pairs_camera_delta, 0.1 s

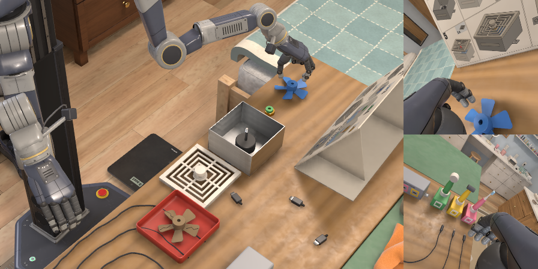R -292 160 1431, -2 68 73, 61 59 -53, 62, tips 14 8 125, 21 85 125, 4 86 125, -12 86 122, -28 88 109. L 285 -184 2094, -2 68 73, -100 -7 4, 56, tips 15 -11 124, 24 -82 125, 7 -83 125, -10 -41 66, -21 -39 59. Base. Camera 1465, 2 -68 -73

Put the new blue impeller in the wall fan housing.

R: position x=+0 y=+0 z=+0 grip=+1 thumb thumb_x=+0 thumb_y=+0 thumb_z=+0 index index_x=+0 index_y=+0 index_z=+0 middle middle_x=+0 middle_y=+0 middle_z=+0 ring ring_x=+0 ring_y=+0 ring_z=+0 | L: position x=+2 y=+5 z=+11 grip=-9 thumb thumb_x=+0 thumb_y=-5 thumb_z=+0 index index_x=+0 index_y=+5 index_z=+0 middle middle_x=+0 middle_y=+5 middle_z=+0 ring ring_x=+0 ring_y=+0 ring_z=+0 little little_x=+0 little_y=+0 little_z=+0 | base forward=+0 left=+0 turn_left=+0.0
